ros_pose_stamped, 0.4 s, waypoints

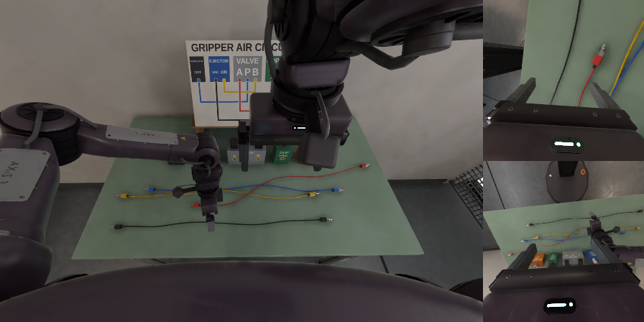R 300 -66 449, 0 0 -100, 0 100 0, 110. L 351 112 57, -23 6 -97, 95 21 -21, 110. Base. Head 0 56. Camera 127 0 709, 56 0 -83, 0 -100 0
right_pose: {position: {x: 0.3004, y: -0.0663, z: 0.4487}, orientation: {x: 0.000, y: -1.000, z: 0.001, w: 0.001}}
right_gripper: {position: 0.1100}
left_pose: {position: {x: 0.3505, y: 0.1117, z: 0.0567}, orientation: {x: -0.627, y: -0.770, z: 0.048, w: 0.109}}
left_gripper: {position: 0.1100}
base: {forward: 0.0000, left: 0.0000, turn_left: 0.000}
head: {pan: 0.000, tilt: 0.969}

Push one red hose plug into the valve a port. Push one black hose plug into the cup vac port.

right_pose: {position: {x: 0.3005, y: -0.0665, z: 0.4490}, orientation: {x: 0.000, y: -1.000, z: 0.001, w: 0.001}}
left_pose: {position: {x: 0.4053, y: 0.1630, z: 0.0628}, orientation: {x: -0.706, y: -0.687, z: -0.123, w: 0.122}}
